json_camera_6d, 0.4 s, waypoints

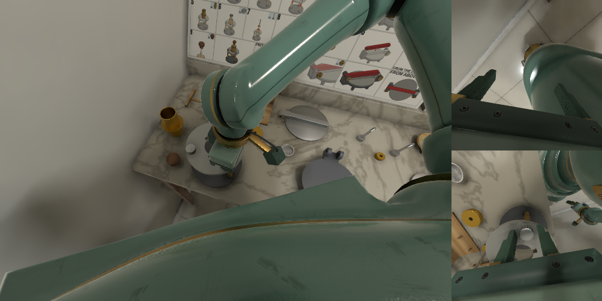R 12 21 418, 0 43 90, -39 83 -40, 38. L -240 453 761, 0 44 90, 97 -23 11, 110. Base. Head -15 64. Camera 1351, 0 -44 -90
{"right": {"position": [0.012, 0.021, 0.418], "rotation": [0.921, 0.352, -0.167, -0.390, 0.830, -0.398], "gripper": 0.038}, "left": {"position": [-0.240, 0.453, 0.761], "rotation": [-0.258, -0.867, 0.426, 0.966, -0.232, 0.114], "gripper": 0.110}, "base": [0.000, 0.000, 0.000], "head": [-0.261, 1.116]}

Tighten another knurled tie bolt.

{"right": {"position": [0.012, 0.021, 0.419], "rotation": [0.919, 0.357, -0.169, -0.395, 0.828, -0.397], "gripper": 0.033}, "left": {"position": [-0.240, 0.453, 0.761], "rotation": [-0.258, -0.867, 0.426, 0.966, -0.232, 0.113], "gripper": 0.110}, "base": [0.000, 0.000, 0.000], "head": [-0.261, 1.114]}
